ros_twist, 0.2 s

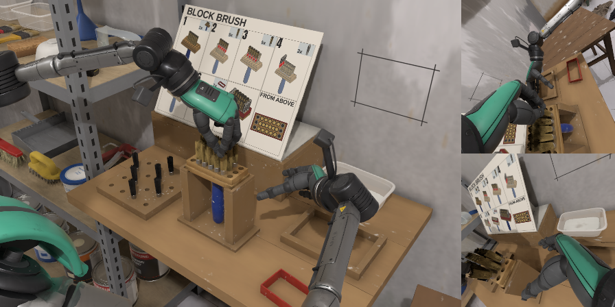R 615 -166 146, -19 86 -47, 98 13 -17, 96, tips 15 -12 123, 21 106 124, 4 106 125, -12 107 122, -28 104 102. L 543 -81 236, 18 5 -98, -38 92 -2, 0, tips 15 -43 124, 24 -51 125, 6 -50 125, -10 -40 59, -21 -39 53. Base. Camera -27 -575 692, 66 54 -53, 63 -78 -1

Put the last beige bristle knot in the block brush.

right_twist: {linear: {x: 0.000, y: 0.000, z: 0.000}, angular: {x: 0.00, y: 0.00, z: 0.00}}
right_gripper: {position: 0.096}
right_thumb: {thumb_x: 0.000, thumb_y: 0.000, thumb_z: 0.000}
right_index: {index_x: 0.000, index_y: 0.000, index_z: 0.000}
right_middle: {middle_x: 0.000, middle_y: 0.000, middle_z: 0.000}
right_ring: {ring_x: 0.000, ring_y: 0.000, ring_z: 0.000}
right_little: {little_x: 0.000, little_y: 0.000, little_z: 0.000}
left_twist: {linear: {x: 0.012, y: 0.006, z: -0.016}, angular: {x: 0.00, y: 0.00, z: 0.00}}
left_gripper: {position: 0.000}
left_thumb: {thumb_x: 0.000, thumb_y: 0.000, thumb_z: 0.000}
left_index: {index_x: 0.000, index_y: 0.000, index_z: 0.000}
left_middle: {middle_x: 0.000, middle_y: 0.000, middle_z: 0.000}
left_ring: {ring_x: 0.000, ring_y: -0.004, ring_z: -0.007}
left_little: {little_x: -0.002, little_y: -0.005, little_z: -0.005}
cmd_vel: {linear: {x: 0.000, y: 0.000}, angular: {z: 0.00}}
